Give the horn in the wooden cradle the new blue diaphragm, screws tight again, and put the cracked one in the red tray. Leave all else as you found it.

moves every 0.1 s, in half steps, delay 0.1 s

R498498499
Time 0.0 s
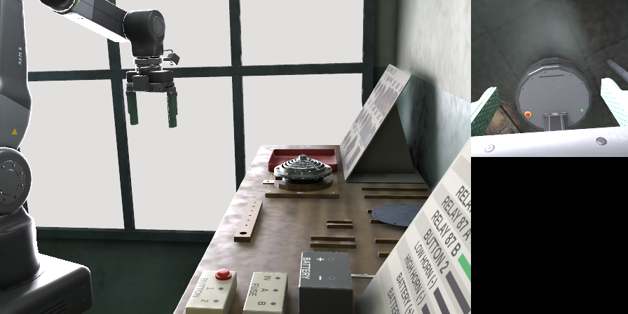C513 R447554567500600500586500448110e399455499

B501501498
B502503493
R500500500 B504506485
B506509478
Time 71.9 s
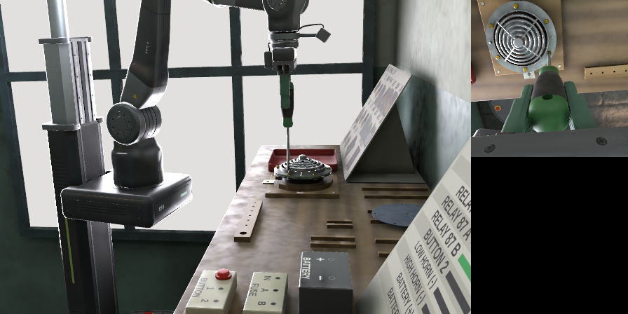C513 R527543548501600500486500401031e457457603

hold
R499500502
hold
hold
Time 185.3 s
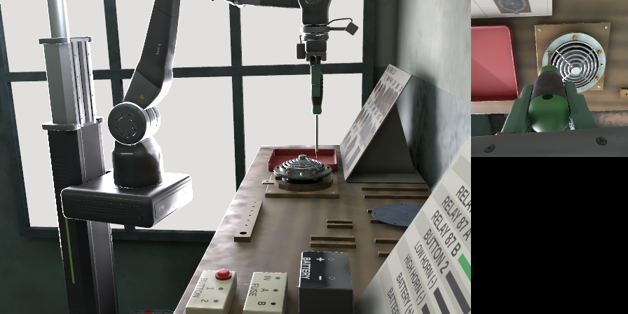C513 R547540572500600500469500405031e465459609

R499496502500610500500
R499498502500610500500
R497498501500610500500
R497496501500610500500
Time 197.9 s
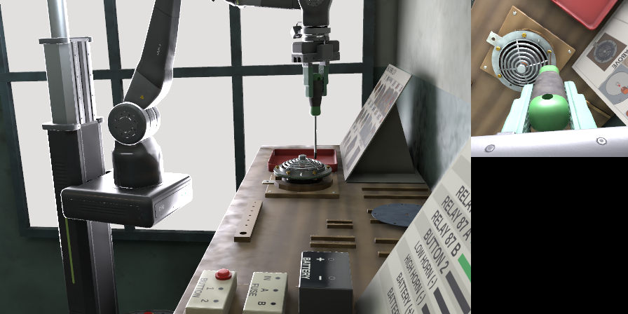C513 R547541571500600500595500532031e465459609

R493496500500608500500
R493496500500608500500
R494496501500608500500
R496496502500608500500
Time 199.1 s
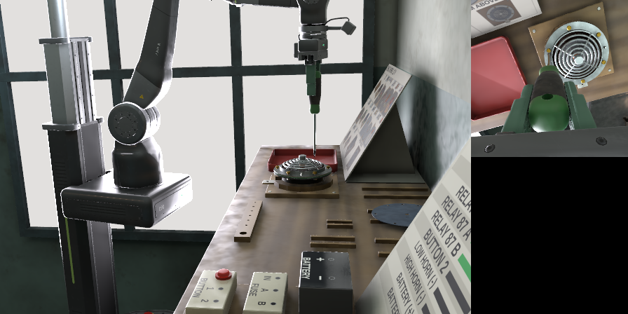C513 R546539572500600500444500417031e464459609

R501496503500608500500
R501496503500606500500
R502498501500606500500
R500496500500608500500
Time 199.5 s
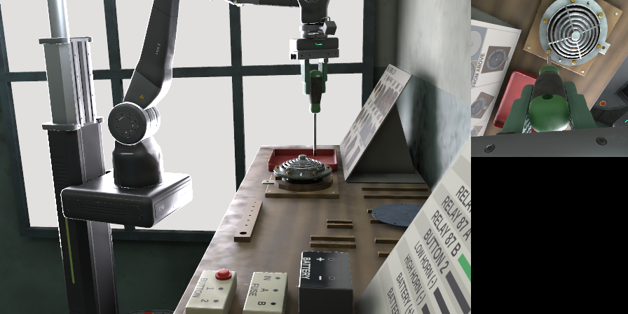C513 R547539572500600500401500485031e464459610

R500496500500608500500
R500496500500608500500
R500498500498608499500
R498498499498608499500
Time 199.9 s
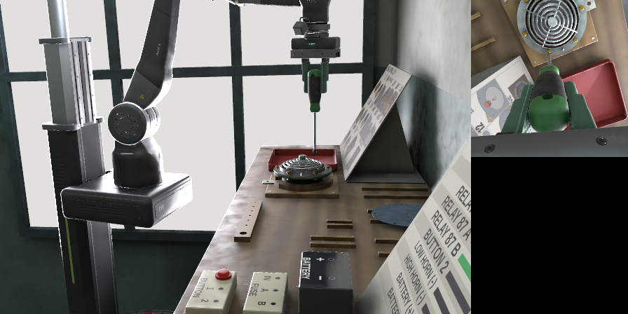C513 R547539572500600500422500563031e465459609

R497496498500606500500
R495496497501606498500
R494496498500600500500
R494496501500562500500
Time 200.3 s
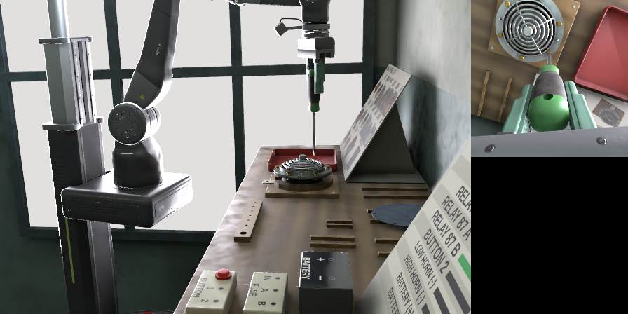C513 R546538572500600500491500600031e464459609

R497498501498522499500
hold
hold
R502510501
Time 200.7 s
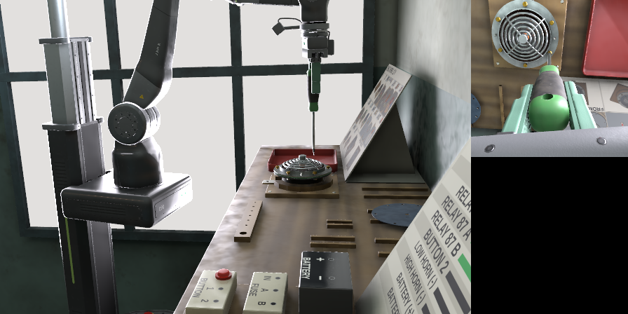C513 R546538572500600500501500600031e464459609

R507520500
R506522499
R500516500500492500500
R496508502500454500500
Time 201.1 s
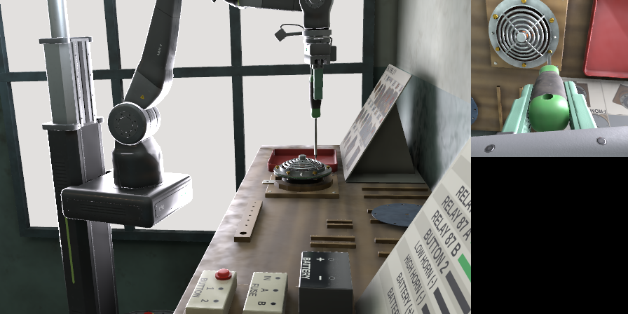C513 R548542571500600500499500600031e466460609

R495506504500414500500
R496506502502396501500
R496506502501390503500
R495506504499390502500
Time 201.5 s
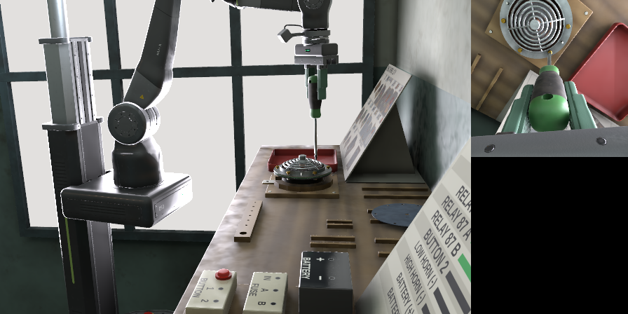C513 R548542572501600500432500573031e466459609

R495506504499392502500
R494506501499392502500
R494506501499390502500
R493506500499390502500
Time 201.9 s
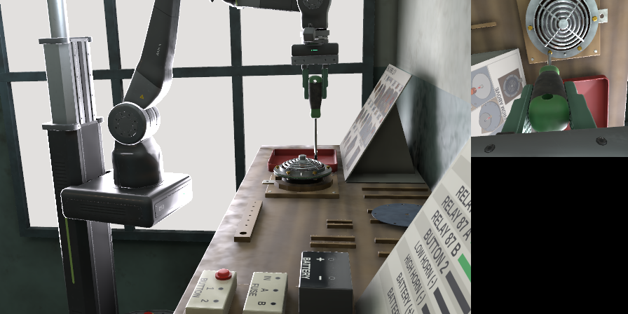C513 R547542573501600500400501500031e465459609

R494506498499392502500
R494506498499392502500
R495506497499390502500
R495506497499390502500
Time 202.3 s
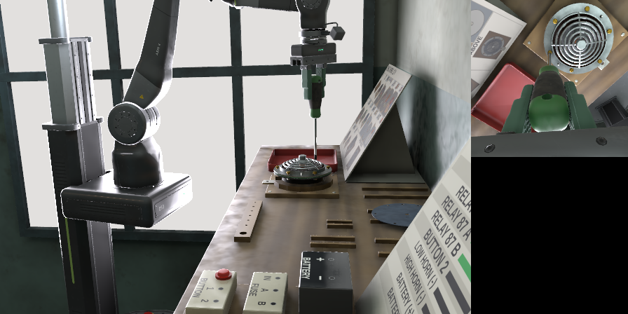C513 R546542572501600500433501426031e465459609

R495506497499392502500
R497506498499392502500
R498506496499390502500
R498506496499390502500
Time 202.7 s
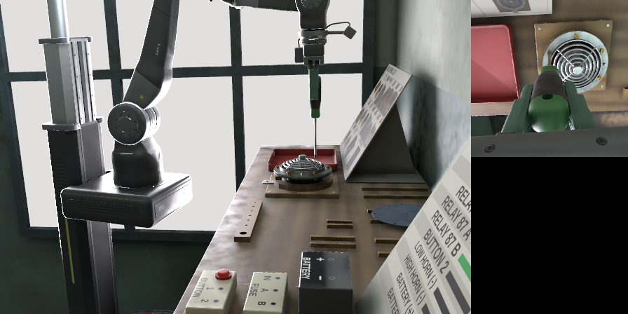C513 R546542572500600500509500400031e465459609

R498504496500392500500
R499504497500392500500
R501504498500390500500
R501504498498390499500
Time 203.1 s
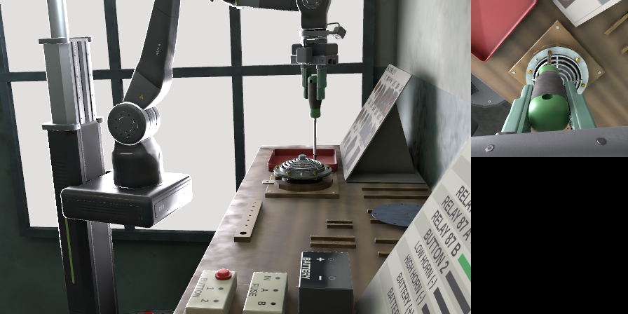C513 R546542571500600500580500439031e465459609

R500504500500392500500
R500504500500392500500
R500504500500390500500
R501506503500390500500
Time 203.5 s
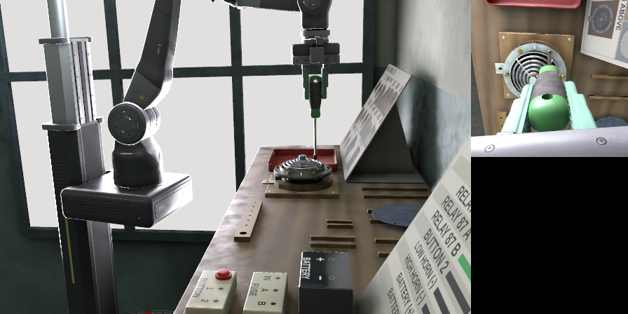C513 R547542571500600500598500518031e466459609

R501506503500392500500
R501506503500392500500
R501504503502398501500
R499496502502436501500
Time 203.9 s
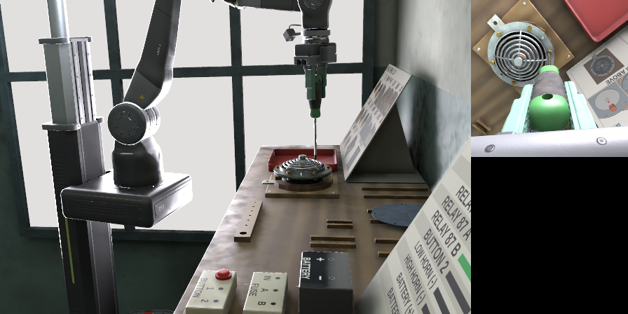C513 R547542571500600500556500583031e466460609

R499490502502486501500
R498488499500542500500
R497492498500586500500
R494496498500604500500
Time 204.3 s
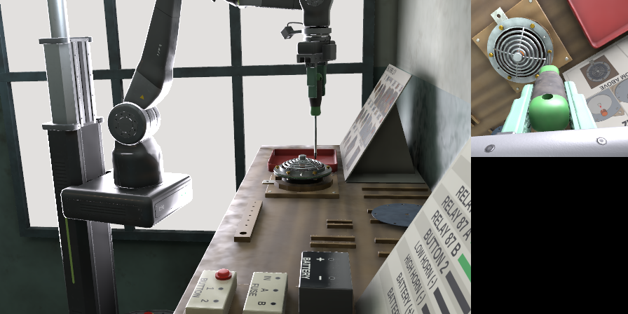C513 R547541571500600500575500567031e466460609

R493498500500606500500
R494498501500606500500
R494496501500608500500
R494498501500608500500
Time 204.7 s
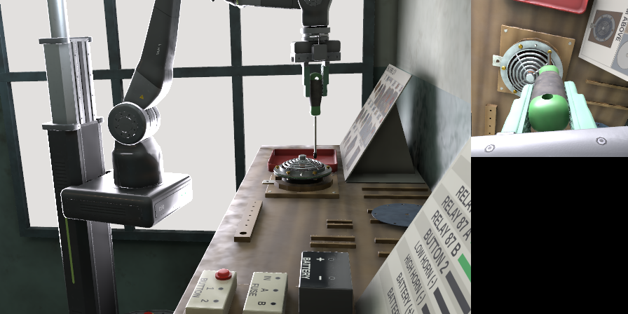C513 R547540571500600500600500491031e465459609

R494500501500608500500
R496498502500608500500
R495498504500606500500
R495498504500606500500
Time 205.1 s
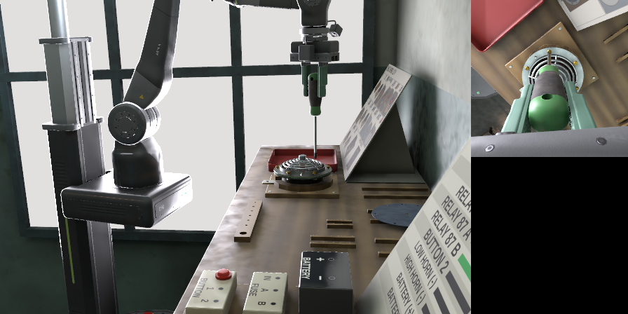C513 R546541571500600500561500420031e465459609

R498498503500608500500
R498498503500608500500
R498498503500608500500
R498498503500608500500
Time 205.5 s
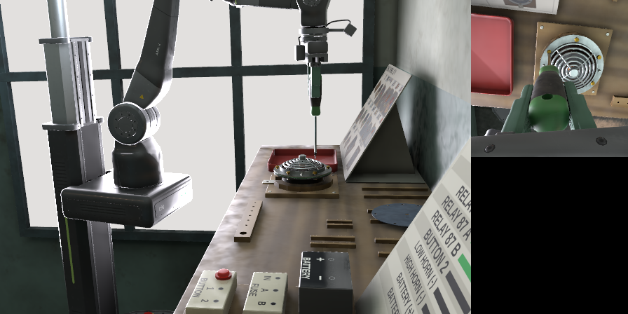C513 R546541572500600500482500402031e464459609

R499498504500606500500
R499498504500606500500
R499498504500608500500
R501498503501608498500
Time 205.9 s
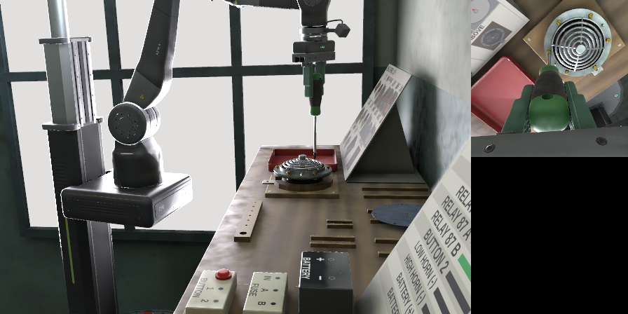C513 R546541572499600500416499447031e465459609

R502498501501608498500
R500498500500608500500
R500498500500608500500
R501498498498608499500
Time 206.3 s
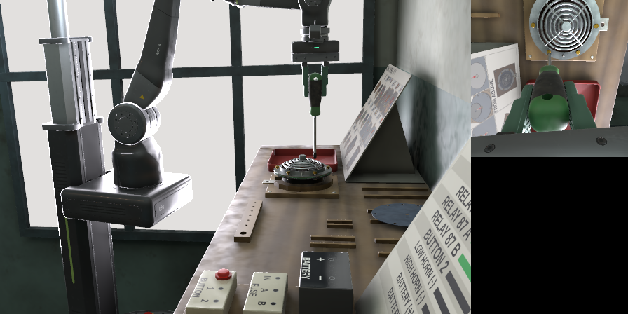C513 R547541572500600500404500526031e465459609

R501498498500606500500
R500498500500606500500
R498498499500608500500
R498498499500608500500
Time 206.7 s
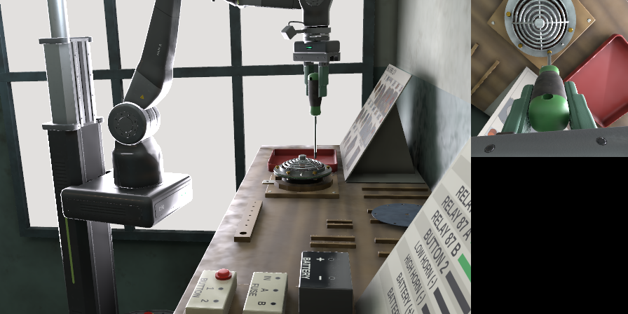C513 R547541572500600500454500589031e466459609

R499500497500600500500
R498508499500562500500
R497514501498514499500
R496510502498458499500
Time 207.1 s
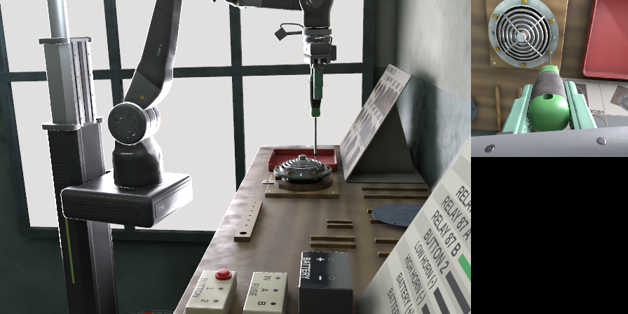C513 R548542571500600500499500600031e466460609

R496506502500412500500
R498506503500394500500
R498508503499392502500
R496508502499390502500
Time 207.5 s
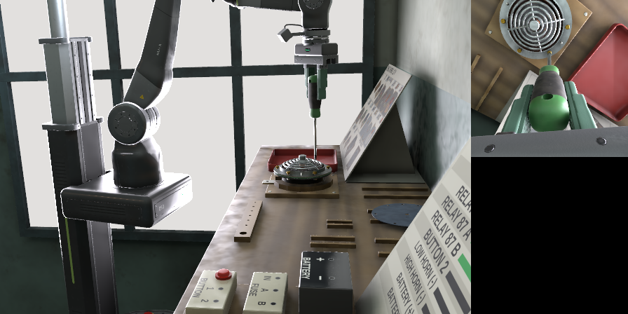C513 R547542572500600500433500574031e466459609

R496508502500390500500
R494508501500390500500
R494508501500398500500
R497508501499436502500
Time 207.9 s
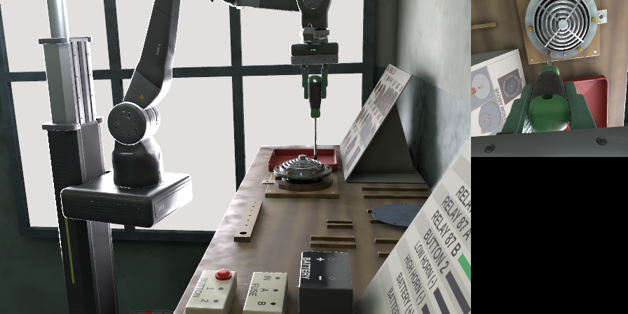C513 R547542572501600500400501502031e465459609

R499508502499476502500
hold
hold
R496506499500454500500
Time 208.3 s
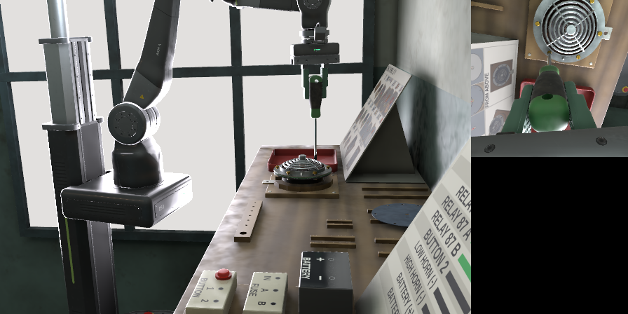C513 R547542573500600499400500492031e465459609

R496506499500408500500
R496506499500392500500
R496506499499390502500
R497506498499390502500
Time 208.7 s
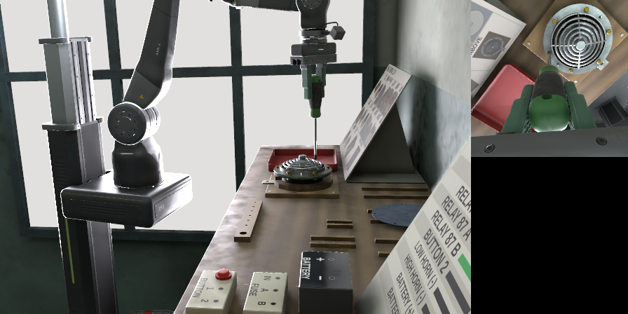C513 R546542572501600499432500426031e465459609

R497506498500390500500
R497506498500390500500
R497506498499390502500
R499506497499390502500
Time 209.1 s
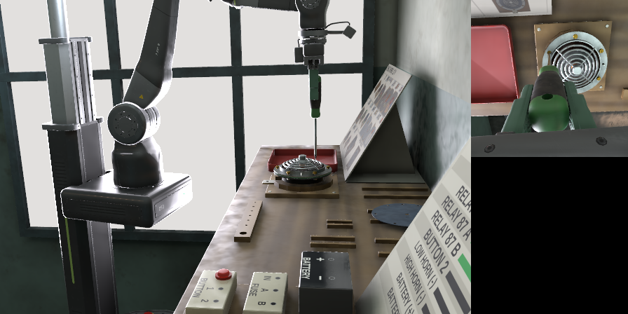C513 R546542572501600499509499400031e464459609

R499506497499390502500
R499506497499390502500
R499506497500390500500
R499506497500392500500
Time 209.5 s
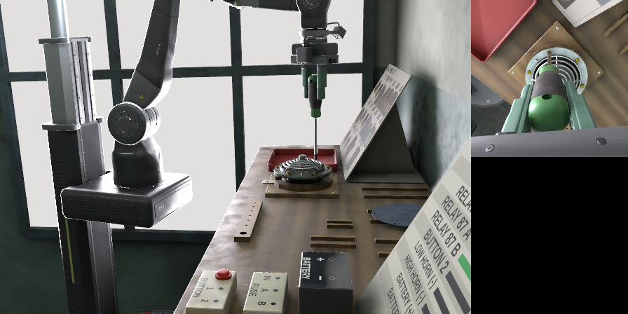C513 R546542571501600500580499439031e465459609

R499506497499392502500
R500506500499390502500
R500508500499390502500
R500506500500390500500
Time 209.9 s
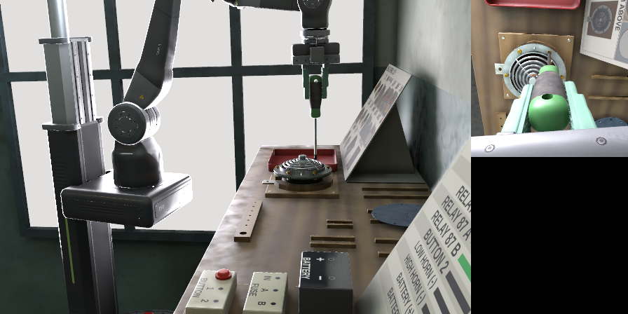C513 R547542571501600500599499517031e466459609

R500506500500390500500
R501506503499390502500
R501506503497398501500
R499508502500436500500
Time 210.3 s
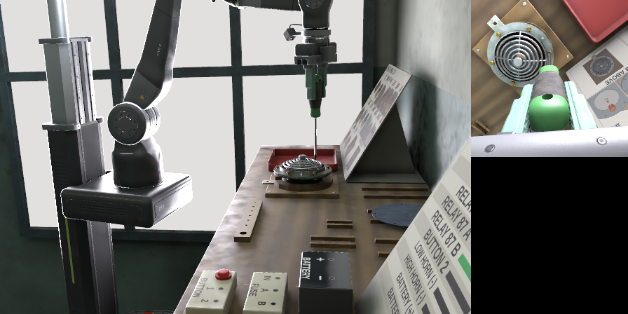C513 R547542571500600500556500583031e466460609

R497508501500476500500
hold
hold
R498498499
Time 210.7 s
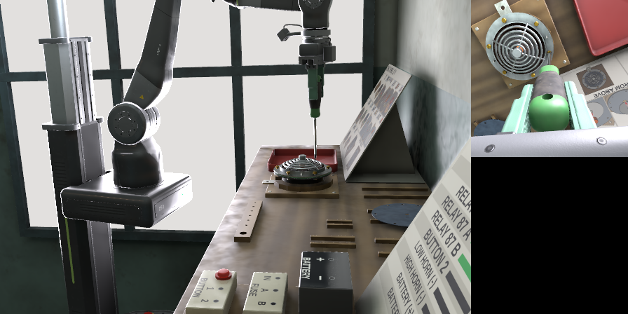C513 R547542571501600500547500588031e466460609

R498490499500508500500
R497484501500544500500
R494484501500582500500
R494488501500600500500
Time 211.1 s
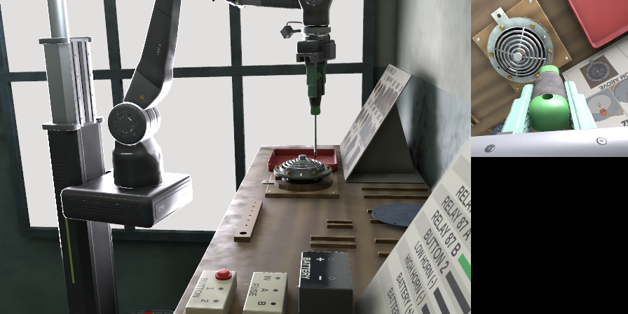C513 R547540571500600500573500568031e465459609

R496490502500604500500
R497490505500602500500
R497492505500596500500
R496494502500560500500
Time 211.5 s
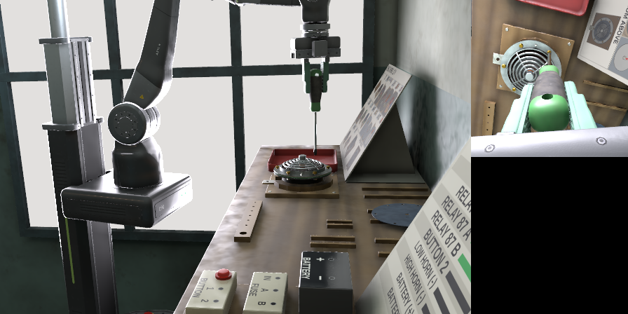C513 R547538572500600500600500497031e465459609

hold
R497498501500502500500
hold
R499500502
R499510497
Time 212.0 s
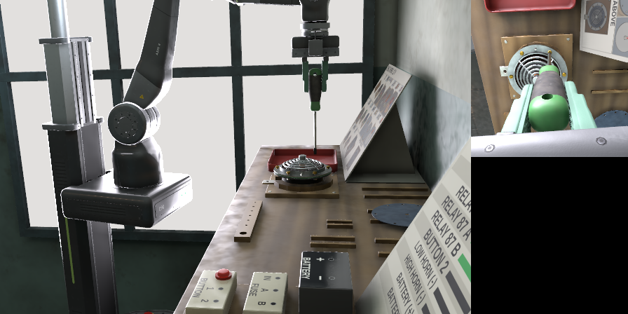C513 R547538572500600500599500489031e465459609

R497520493
R496520495
R497514501500494500500
R499508502500460500500
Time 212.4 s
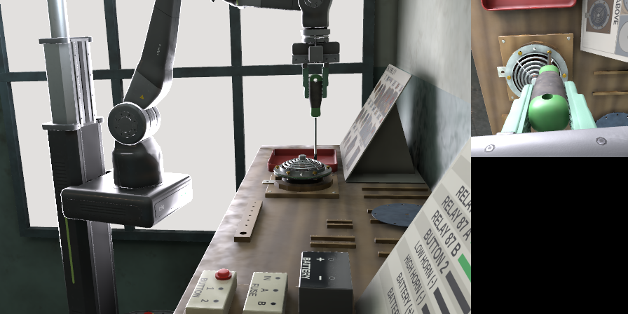C513 R547542571500600500600500490031e466459609

R500506500500422500500
R502506501500404500500
R502506501500400500500
R501506503500402500500
